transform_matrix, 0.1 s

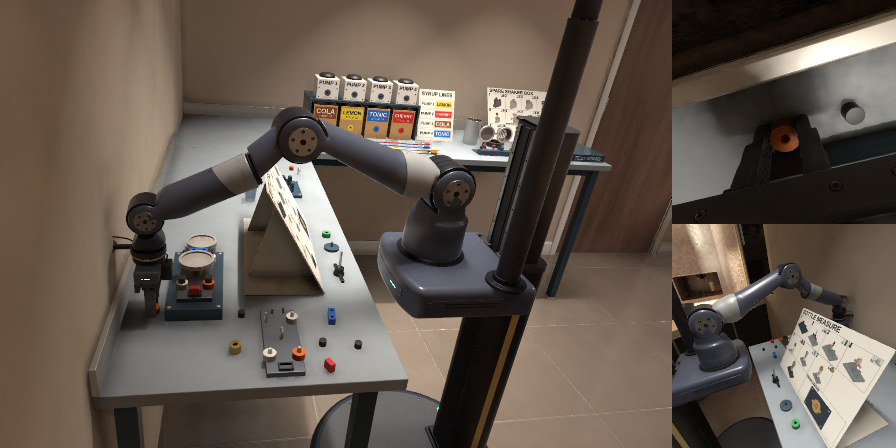R 701 50 13, 0 0 -100, 0 -100 0, 25. Base. Camera 554 989 676, -22 -88 -43, -98 19 11
matrix: 1.000 0.005 -0.003 0.701 0.005 -1.000 0.000 0.050 -0.003 0.000 -1.000 0.013; gripper: 0.025
base: 0.000 0.000 0.000

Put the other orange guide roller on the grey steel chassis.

matrix: 1.000 0.005 -0.002 0.702 0.005 -1.000 0.000 0.050 -0.002 0.000 -1.000 0.018; gripper: 0.015
